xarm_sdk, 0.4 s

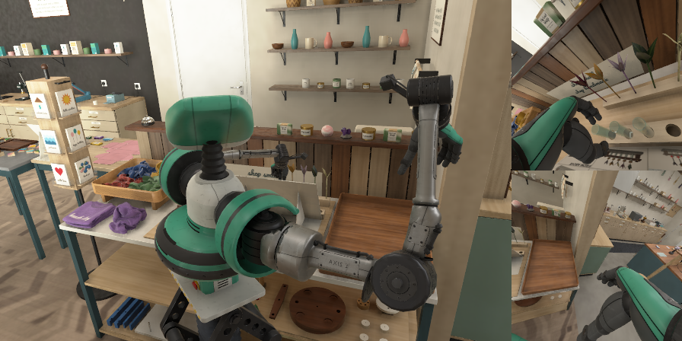R 361 -343 605, -1 26 -97, 100 0 -1, 96, tips 15 -12 123, 21 106 124, 4 106 125, -13 107 122, -28 104 102. L 575 490 177, -3 1 -100, -49 -87 1, 39, tips 15 -20 124, 23 -74 126, 6 -74 125, -10 -40 66, -21 -39 60. Base. Camera -322 -779 924, 47 79 -40, 85 -53 -5
right.set_servo_cartesian([361.3, -342.6, 604.6, -179.6, -15.1, 90.1])
right.set_gripper_position(850)
right.move_thumb(15.0, -12.0, 123.1)
right.move_index(21.1, 105.7, 124.2)
right.move_middle(4.0, 106.2, 125.3)
right.move_ring(-12.5, 106.7, 121.6)
right.move_little(-28.1, 104.4, 102.2)
left.set_servo_cartesian([574.9, 489.9, 176.6, 179.5, 1.7, -29.2])
left.set_gripper_position(344)
left.move_thumb(15.0, -19.9, 124.2)
left.move_index(23.4, -73.9, 125.8)
left.move_middle(6.2, -73.6, 125.0)
left.move_ring(-9.8, -40.4, 65.9)
left.move_little(-21.1, -38.8, 59.7)
base.move(0.0, 0.0, 0.0)

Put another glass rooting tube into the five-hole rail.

right.set_servo_cartesian([361.3, -342.7, 604.6, -179.6, -15.1, 90.2])
right.move_thumb(14.9, -11.9, 123.1)
right.move_index(21.1, 105.6, 124.2)
right.move_middle(3.9, 106.2, 125.3)
right.move_ring(-12.6, 106.7, 121.6)
left.set_servo_cartesian([625.0, 443.0, 163.0, 180.2, 0.6, -29.9])
left.set_gripper_position(345)
left.move_thumb(15.1, -19.2, 124.2)
left.move_index(23.4, -73.6, 125.7)
left.move_middle(6.1, -73.2, 124.9)
left.move_ring(-9.9, -40.4, 65.6)
left.move_little(-20.9, -38.8, 59.7)
base.move(0.0, 0.1, 0.0)
